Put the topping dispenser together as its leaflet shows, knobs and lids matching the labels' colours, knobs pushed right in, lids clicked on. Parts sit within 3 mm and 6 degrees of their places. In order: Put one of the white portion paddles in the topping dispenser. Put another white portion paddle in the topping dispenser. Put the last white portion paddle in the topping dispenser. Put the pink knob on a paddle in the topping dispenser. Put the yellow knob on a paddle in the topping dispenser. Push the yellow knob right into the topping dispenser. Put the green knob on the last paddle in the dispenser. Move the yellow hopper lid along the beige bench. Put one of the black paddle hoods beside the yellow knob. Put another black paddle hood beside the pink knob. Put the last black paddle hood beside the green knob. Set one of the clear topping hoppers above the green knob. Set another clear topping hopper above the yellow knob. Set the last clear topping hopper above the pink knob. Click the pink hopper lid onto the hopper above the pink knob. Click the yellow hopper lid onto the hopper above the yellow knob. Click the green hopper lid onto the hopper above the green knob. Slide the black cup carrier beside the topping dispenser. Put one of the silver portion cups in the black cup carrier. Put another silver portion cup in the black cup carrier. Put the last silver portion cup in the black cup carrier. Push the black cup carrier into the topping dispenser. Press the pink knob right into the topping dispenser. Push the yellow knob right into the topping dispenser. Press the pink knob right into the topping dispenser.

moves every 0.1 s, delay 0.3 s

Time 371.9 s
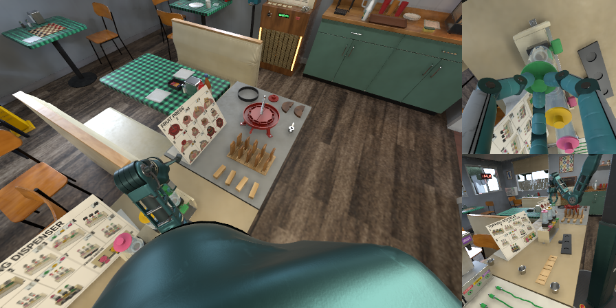C554 R438653322500600502514502401016t500484652i514508652m485508652e473642269 E475555

R500502499i483493491m517493491
Ri483493491m517493491
R500501499500500501500i483493491m517493491
R500501499i483493491m517493491
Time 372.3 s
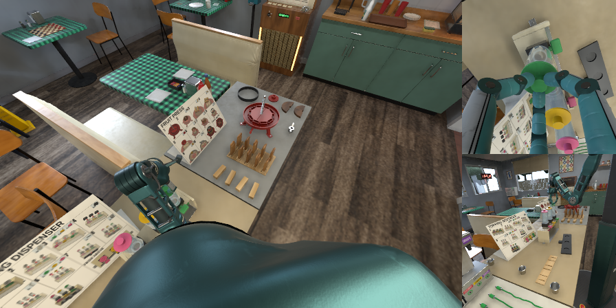C554 R438654321500600503514502401016t500484652i514508652m485508652e473642268 E475555

Rt500513493i483493491m517493491
R501502500i483493491m517493491
R501503500i483493491m517493491
R500503499i483493491m517493491
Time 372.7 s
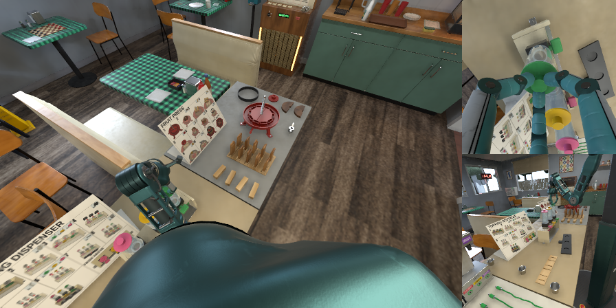C554 R438654321499600503514503401016t500484652i514508652m485508652e474642268 E475555

R500502499i483493491m517493491
Ri483493492m517493492
Ri483493492m517493492
R500500501i483493491m517493491
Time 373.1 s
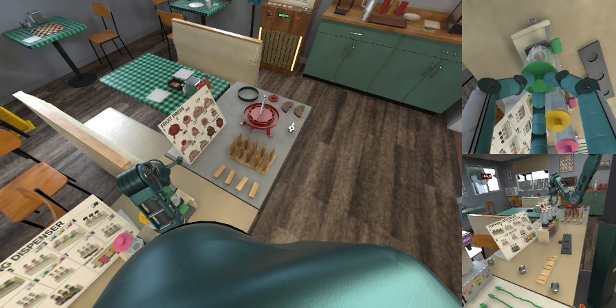C554 R438656321499600502514503401016t500484652i514508652m485508652e474643267 E475555

Ri483493491m517493491
R500500500i483493491m517493491
Ri483494491m517493491
Ri483494491m517493491
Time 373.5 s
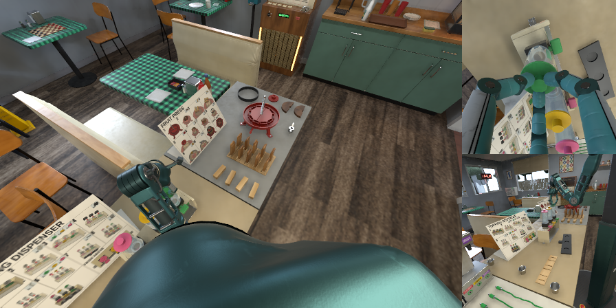C554 R438656321499600502514503401016t500484652i514508652m485508652e475643267 E475555

Ri483494491m517493491
R500501500i483494491m517494491
R500502500i483494491m517494491
R500502500i483494491m517494491
R500503500i483494491m517494491
R500504500i483494491m517494491
R501505500i483494492m517494492
